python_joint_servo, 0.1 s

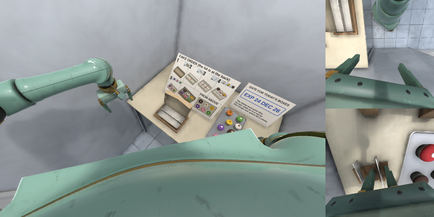R joints -6 85 -74 94 31 -14 101, 86 -544 33, 5 -4 -100, 59 81 0, 28. L joints 73 35 -89 102 107 -100 123, 412 140 246, -5 -2 -100, -42 91 0, 110. Torso joints 520. Base. Camera 85 -14 720, 47 -10 -87, -20 -98 0
right.servo_j([-0.107, 1.483, -1.284, 1.638, 0.541, -0.252, 1.763])
right.gripper.move(0.028)
left.servo_j([1.271, 0.611, -1.558, 1.773, 1.870, -1.752, 2.145])
left.gripper.move(0.110)
torso.move(0.520)
base.move(0.000, 0.000, 0.000)

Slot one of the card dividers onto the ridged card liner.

right.servo_j([-0.106, 1.479, -1.285, 1.632, 0.544, -0.251, 1.758])
